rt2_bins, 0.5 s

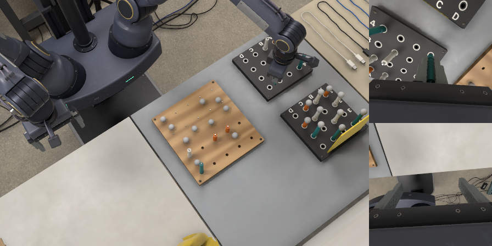R 384 -225 1060, 0 0 -100, 0 -100 0, 110. L 525 436 894, 0 0 -100, 44 -90 0, 11. Base. Camera 939 -141 2063, -36 19 -92, 56 83 -5

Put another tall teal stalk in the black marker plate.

0 128 128 128 128 128 128 0 121 153 111 128 129 125 255 128 128 128
